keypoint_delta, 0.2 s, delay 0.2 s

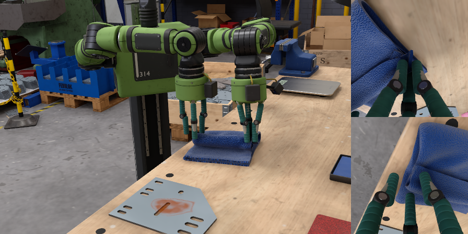R 27 411 995, 1 100 -2, 87 0 50, 33. L 163 413 940, 2 98 -19, 87 -11 -49, 8. Camera 1342, -2 35 94, 100 5 0

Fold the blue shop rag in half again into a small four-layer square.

R497498513498500496508499503 L508499507531496485472503518
